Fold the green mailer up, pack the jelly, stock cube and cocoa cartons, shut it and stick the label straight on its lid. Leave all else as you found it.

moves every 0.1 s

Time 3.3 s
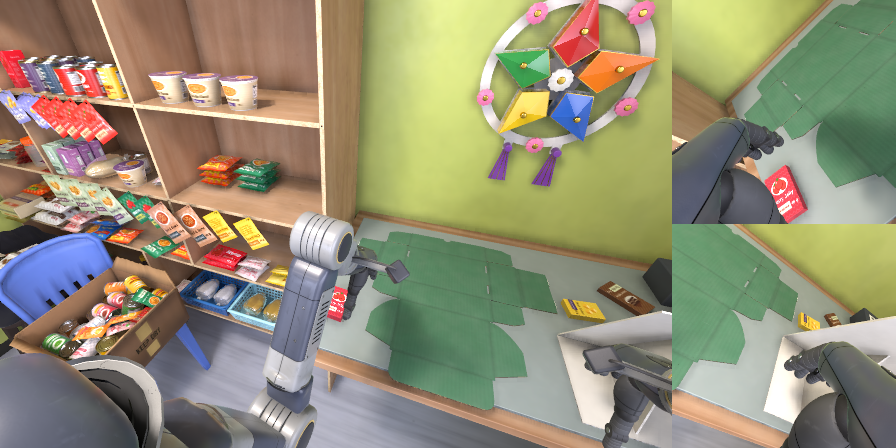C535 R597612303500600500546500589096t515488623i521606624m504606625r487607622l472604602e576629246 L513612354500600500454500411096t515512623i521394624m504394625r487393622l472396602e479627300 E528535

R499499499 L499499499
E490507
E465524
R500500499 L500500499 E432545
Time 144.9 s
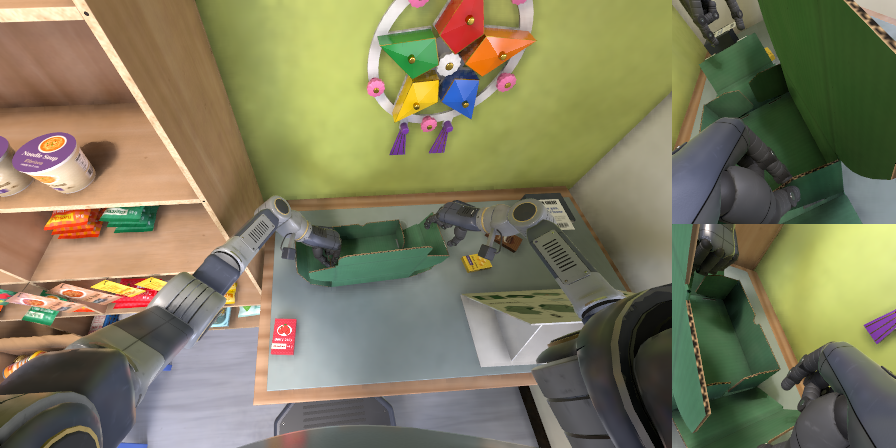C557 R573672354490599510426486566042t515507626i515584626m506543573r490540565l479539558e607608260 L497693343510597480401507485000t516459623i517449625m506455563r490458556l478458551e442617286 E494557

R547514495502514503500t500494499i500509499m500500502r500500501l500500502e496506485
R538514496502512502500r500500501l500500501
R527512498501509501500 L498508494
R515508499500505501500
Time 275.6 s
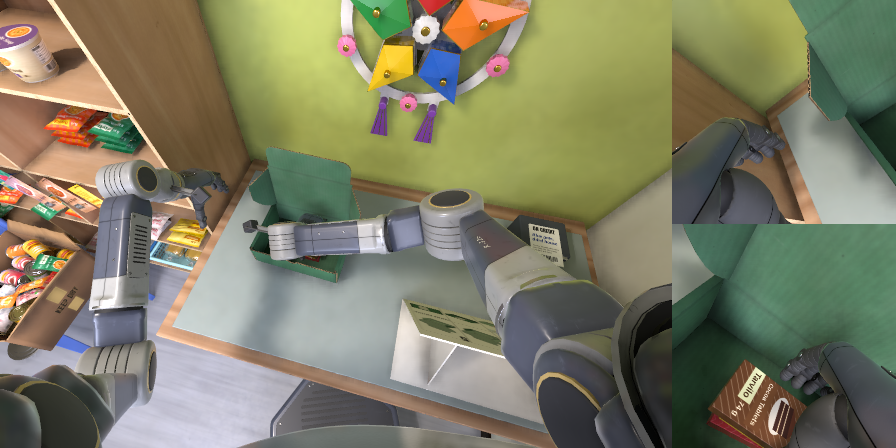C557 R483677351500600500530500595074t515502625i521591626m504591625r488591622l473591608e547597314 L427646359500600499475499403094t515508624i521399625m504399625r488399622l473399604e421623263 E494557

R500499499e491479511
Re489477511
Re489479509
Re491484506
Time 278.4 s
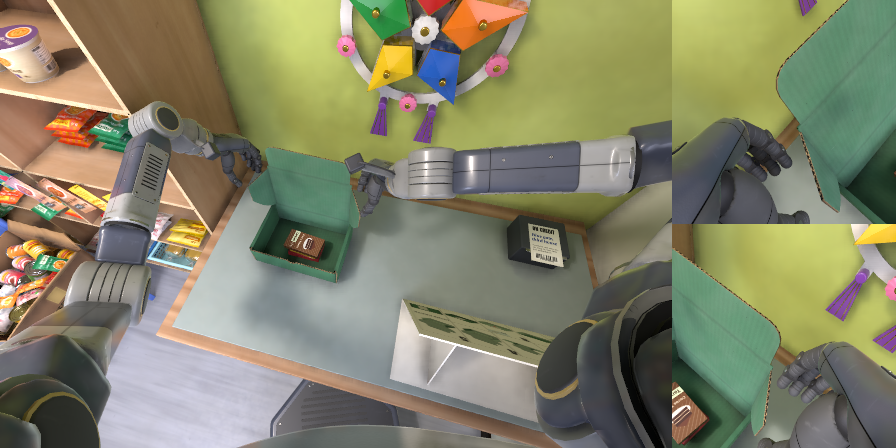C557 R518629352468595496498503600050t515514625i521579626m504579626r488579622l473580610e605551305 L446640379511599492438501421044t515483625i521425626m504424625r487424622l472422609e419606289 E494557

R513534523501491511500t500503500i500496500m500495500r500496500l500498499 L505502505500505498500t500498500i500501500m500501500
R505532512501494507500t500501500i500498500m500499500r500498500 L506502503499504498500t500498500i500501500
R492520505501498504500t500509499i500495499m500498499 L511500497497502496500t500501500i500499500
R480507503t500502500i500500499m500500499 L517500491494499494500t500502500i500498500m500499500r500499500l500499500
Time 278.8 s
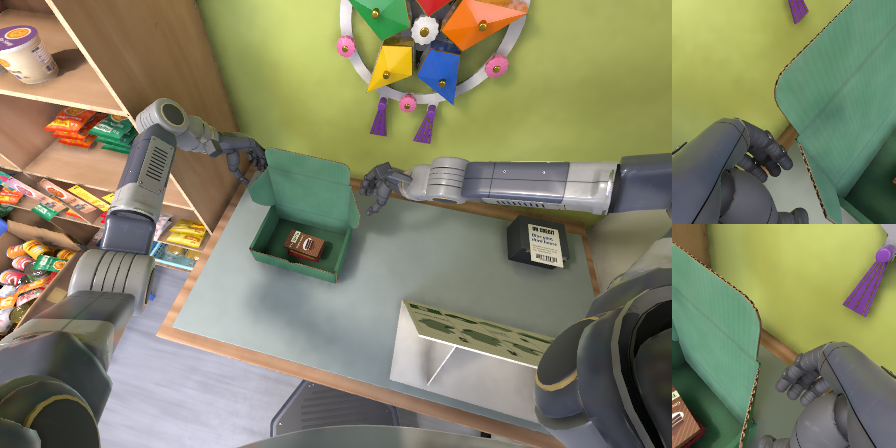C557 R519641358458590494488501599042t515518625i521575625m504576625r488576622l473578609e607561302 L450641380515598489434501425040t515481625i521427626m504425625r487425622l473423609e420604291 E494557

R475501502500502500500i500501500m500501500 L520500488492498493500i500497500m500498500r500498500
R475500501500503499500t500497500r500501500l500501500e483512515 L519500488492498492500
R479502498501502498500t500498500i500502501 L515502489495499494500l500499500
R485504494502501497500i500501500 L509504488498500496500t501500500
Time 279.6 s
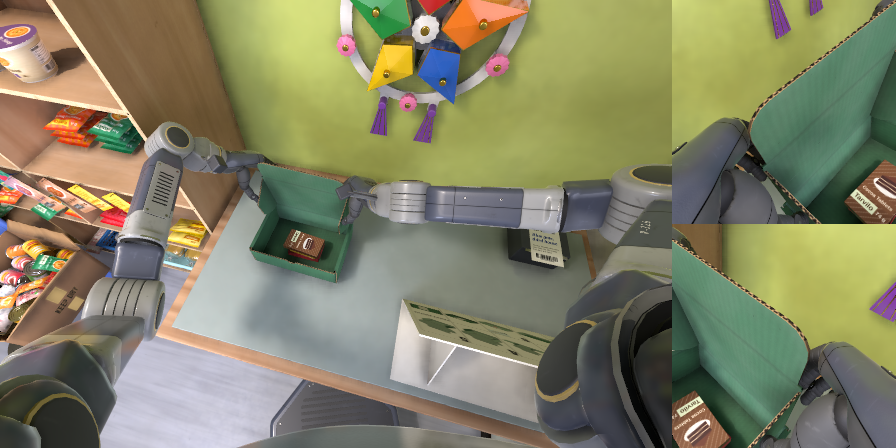C557 R506645353462592501491495599045t514517624i521577625m504576625r488577622l473579609e601577305 L458645368529594483436506423046t514483625i521422626m504423625r487423622l472421609e422613283 E494557

R494517480508501501500i500501500e500538481 L494517480504499493500
R495519482507502502500t501498500i500502500m500502500r500502500e499536480 L494519483504499494500t502502500m500498500r500498500l500498500
R495519484504501501500l500501500e497527485 L495520485502500496500
R496519486t502497500i500502500m500502500r500502500l500502500e496518490 L496519487499501498500t502503500i500499500m500497500r500498500l500498500
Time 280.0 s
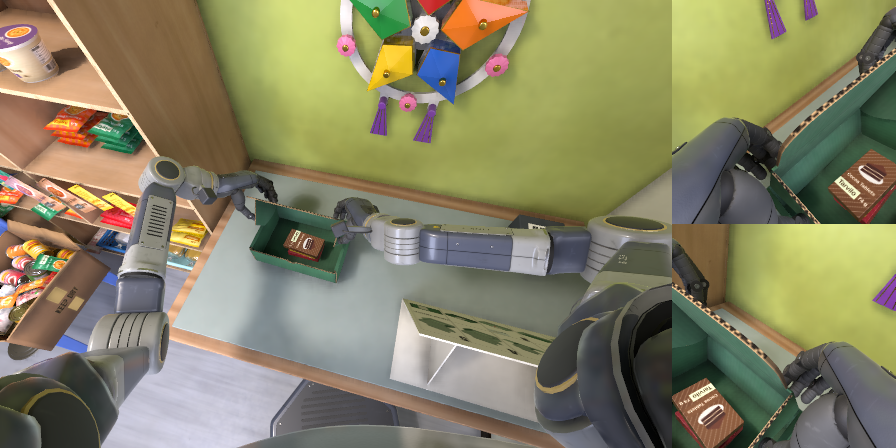C557 R504653346460591511493485599050t515514624i521580625m504579625r488579622l473581609e601592297 L455653361537592489438516423050t515486624i521420626m504421625r487421622l472419609e424620273 E494557

R497519488500499499500 L496519489499502499500
R498517489501497499500t502497500i499502500m500502500r500503500l500503500 L495519490500503500500t501503500i500498500m500498500r500497500l500497500
R500512491501494496500m500501500 L494513492502505503500m500499500l500498500
R502507493500491493500t502498500i500502500m500502500r500503500l500502500 L494507494504509505500t501502500i500498500m500499500r500498500l500498500
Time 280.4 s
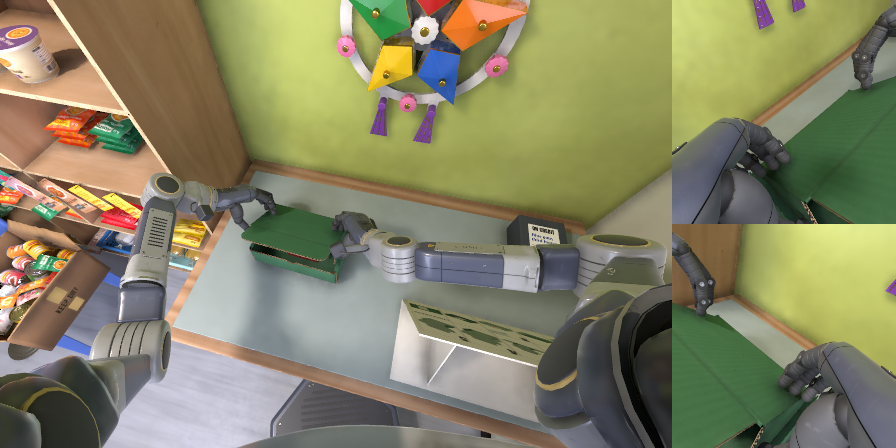C557 R503660342462592510487484598057t515510624i520582625m504583625r488582622l473584609e600596295 L453660357536592488434516427058t515490624i521418626m504416625r487418622l472416609e424622271 E494557

R504504494500487490500t501499500 L494504496506513507500t501501500
R504502495501485489500t499500500l500501500 L494502498507515509500t499500500r500498500l500499500
R504502496502485489500m500499500 L495502499507515508500
R503502496502486490500e494474520 L495502499507514507500r500499500
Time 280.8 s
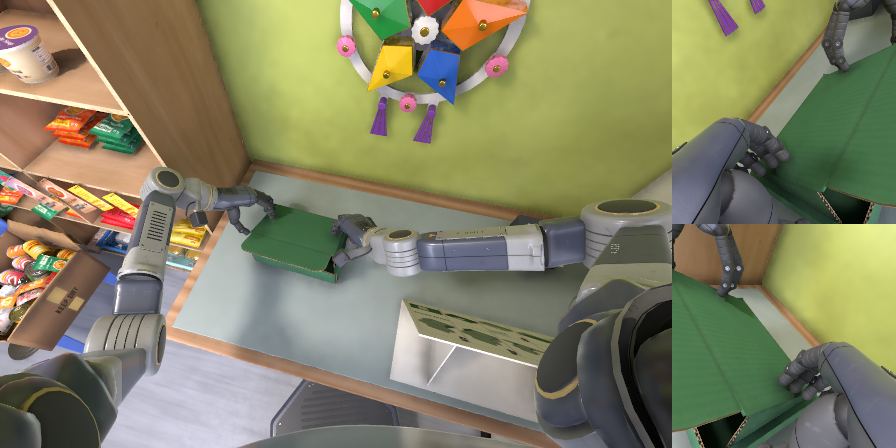C557 R505662340476597505465486592060t516510624i521584625m504585625r488584622l472586609e599585303 L450662357523597491418515444060t515490624i521416626m504414625r487416622l472414609e422619273 E494557

R502504497502485491500e490473521 L496504498507515507500m499503500
R501506498502484491500m500499500 L497506499507516507500
R501507499502484490500i500498500m500499500 L499508500506516507500
R501507500501486491500 L499508500505515507500i500503499m500502499
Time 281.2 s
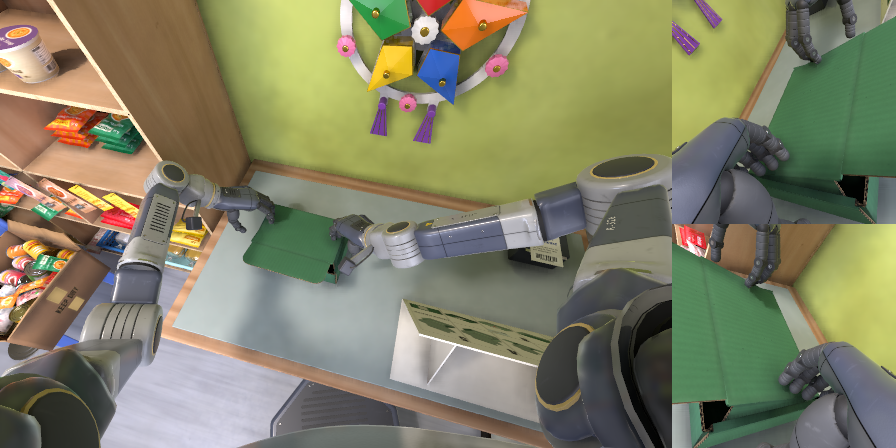C557 R507665340489599504442490581060t515510624i521585625m504584625r488584622l472586609e594575311 L449664357512599497406510466059t515490624i521415626m503417625r487416622l472414609e421617277 E494557

R501506500501489494500 L500506499504511505500
R501504500501493496500i500498500 L500504499503507503500i500504500
R501501499500496498500 Lm500499500
L500500499500501501500
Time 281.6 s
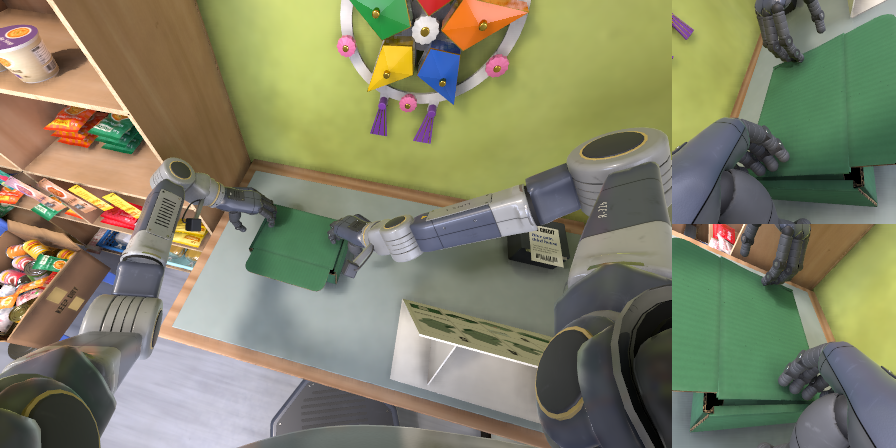C557 R507666340495600504433493574059t515510624i521584625m504584625r488584622l472586609e591570315 L449666358507600501403507478058t515490624i521416625m504418625r487416622l472414609e421616279 E494557

Li501502500
hold
hold
R500500499
R499501499
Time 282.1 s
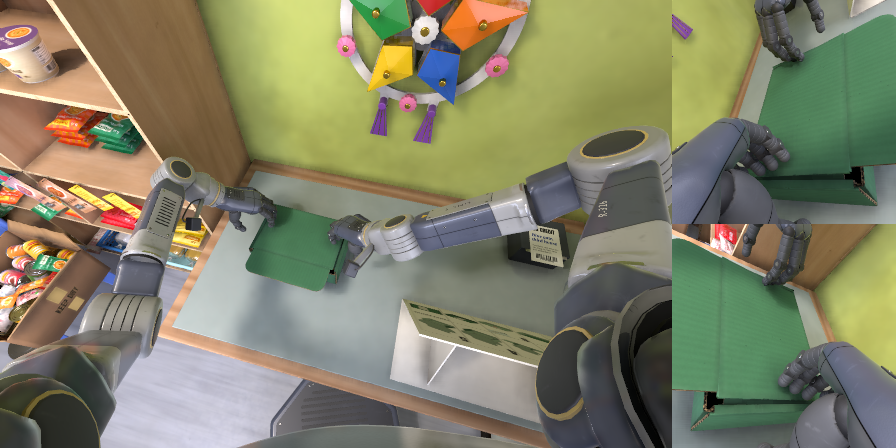C557 R507667340495600504432494573058t515510624i521583625m504584625r488584622l472586609e591570315 L449666358506600500403506478058t515490624i521417625m503417625r487416622l472414609e421615279 E494557

R499501498
hold
Ri501501500
hold
Li500501501
Re500504499
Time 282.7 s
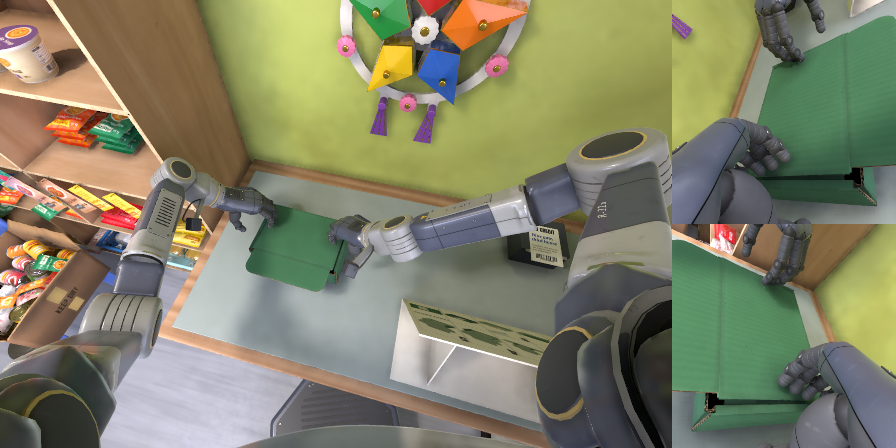C557 R507667340495600504432494573059t515510624i521583625m504584625r488584622l472586609e591570315 L449666358506600500403506478058t515490624i522417625m503417625r487416622l472414609e421615279 E494557

Re507512493 Le497498501
Re511520487 Li499500500
Re512524484
Re511525483
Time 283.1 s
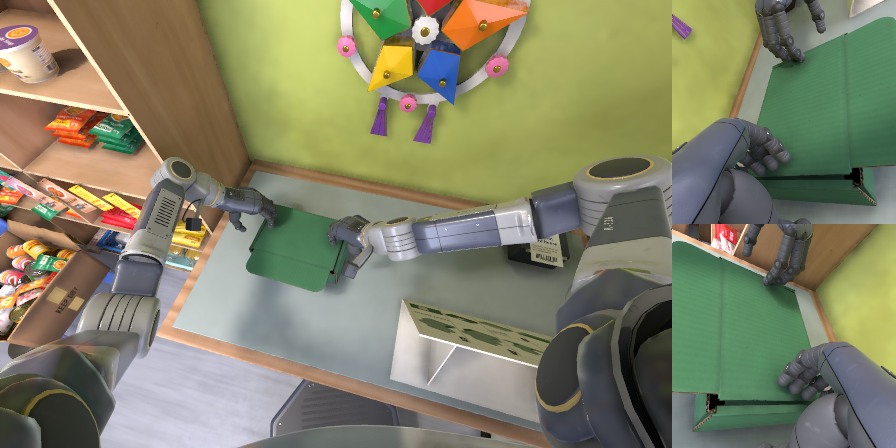C557 R507667339495600504432494573059t515510624i522583625m504583625r488584622l472586609e595578309 L449666358506600500403506478058t515490624i521418626m503417625r487416622l472414609e420615279 E494557

Ri499500500e510526481
Re508527479
Re505523482 L500500499
Li500499499
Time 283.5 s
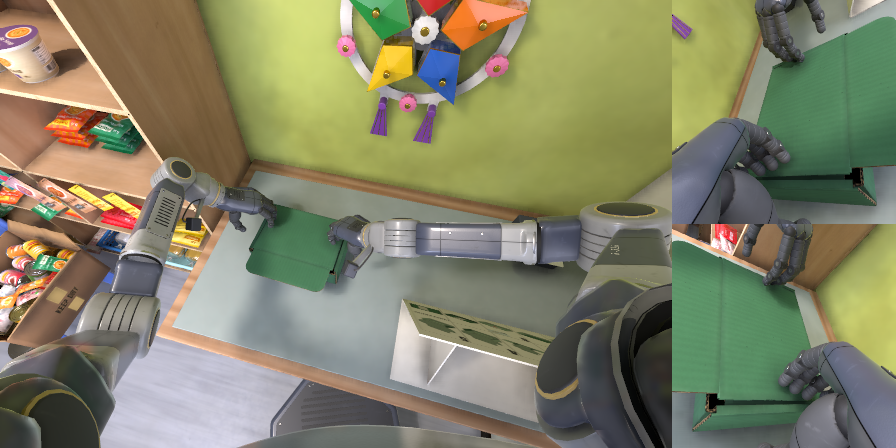C557 R507667340495600504432494573059t515510624i521583625m504583625r488584622l472586609e599589301 L449666358506600500403506478058t515490624i521418626m503417625r487416622l472414609e420615279 E494557

hold
hold
R502499504499498498500
R504497509498495497500
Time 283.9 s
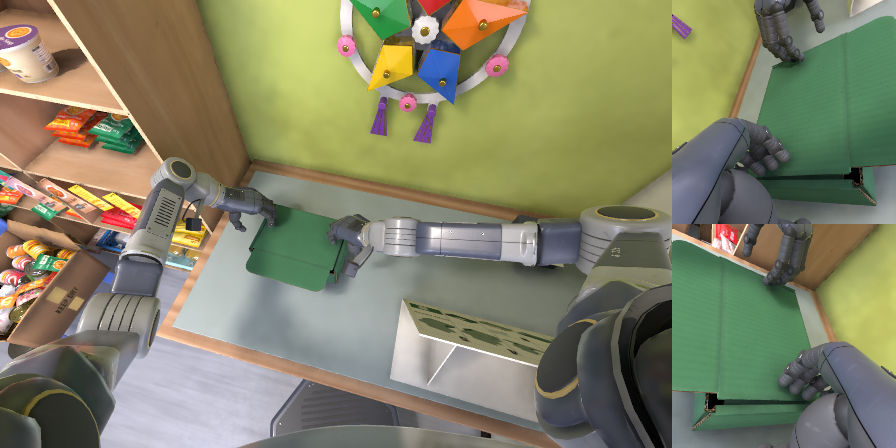C557 R508667340496600503431495572059t515510624i521583625m504583625r488584622l472586609e599588302 L449666358506600500403506478058t515490624i521417625m503417625r487416622l472414609e420615279 E494557

R504496511498494497500
R503496511498494497500 Li500500501
R501502506
R500509501 L501499498i500499501m501499501l500499500
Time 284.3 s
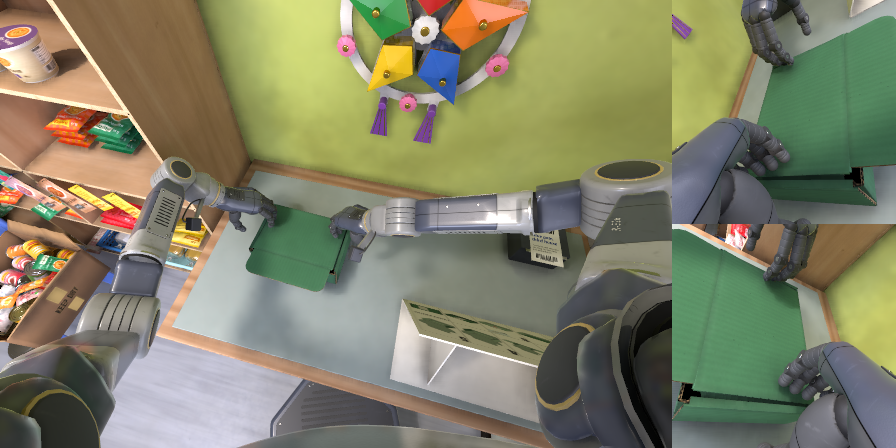C557 R509666345500600500426500567059t515510624i521583625m504583625r488584622l472586609e596577309 L449666358506600500403506478058t515490624i521417626m503417625r487416622l472414609e421615279 E494557

R500508498 L505496494501497500500
L510492488501494499500t500504500i500495500m500495501r500496500l500496500
R501504498499500499500 L516489482500491498500t500507500i500493499m500493500r500493500l501495499
R501504498i501502501m500501501 L522487478500489498500t500505500i500496500m500496500r500496500l501499500
